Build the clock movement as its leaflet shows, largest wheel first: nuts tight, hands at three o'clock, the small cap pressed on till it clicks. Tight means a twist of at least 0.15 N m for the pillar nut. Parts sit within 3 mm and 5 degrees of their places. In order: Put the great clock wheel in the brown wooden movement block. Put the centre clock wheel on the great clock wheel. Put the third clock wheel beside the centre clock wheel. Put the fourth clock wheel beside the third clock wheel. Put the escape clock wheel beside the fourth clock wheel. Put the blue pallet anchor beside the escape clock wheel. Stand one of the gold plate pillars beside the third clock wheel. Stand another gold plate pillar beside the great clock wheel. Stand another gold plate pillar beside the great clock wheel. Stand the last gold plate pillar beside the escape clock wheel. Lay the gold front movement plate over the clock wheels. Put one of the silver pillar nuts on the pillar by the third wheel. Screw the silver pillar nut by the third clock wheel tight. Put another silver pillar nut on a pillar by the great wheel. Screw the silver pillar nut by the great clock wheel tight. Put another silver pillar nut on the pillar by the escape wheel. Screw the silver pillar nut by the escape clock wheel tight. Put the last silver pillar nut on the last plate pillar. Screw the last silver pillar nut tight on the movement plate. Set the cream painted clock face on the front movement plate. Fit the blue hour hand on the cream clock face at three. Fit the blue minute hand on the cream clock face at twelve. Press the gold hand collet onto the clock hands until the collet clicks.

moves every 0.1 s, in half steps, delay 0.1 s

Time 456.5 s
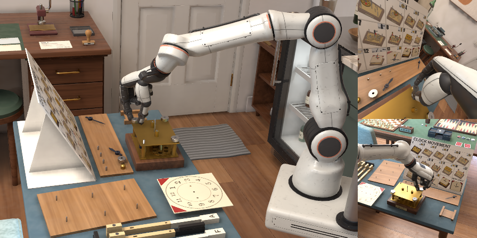C527 R477705651500600499425501567006t517547676i522586678m509562594r486557583l470558575e606616634

R502500501500506500500t509520494i503482494m500501496r499502498l500501498
R502500501500532500500t509523493i503479493r499502499l500501499
R502502501500554500500t509524492i503479492m500501498r499502499
R502502500502542500500t510523492r500502499
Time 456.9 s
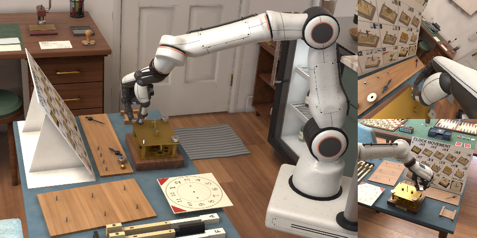C527 R477705651500600499436501577007t516547676i523586678m509563590r486559580l469559573e604617634

Rr500502499
Rt514524493
hold
Rt511518495i501484495
Rt504506499i500494499
Rt500499500i500501500
